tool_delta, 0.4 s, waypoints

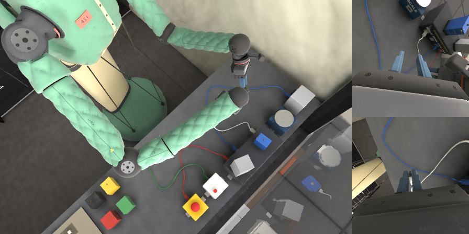R 109 1196 435, -21 96 18, 74 27 -62, 10. L 209 1144 520, 17 85 -49, -34 -42 -84, 34. Base. Camera 1336, -9 95 31, 100 9 0

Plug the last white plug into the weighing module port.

R528522492524516540490 L500500500 B500500500
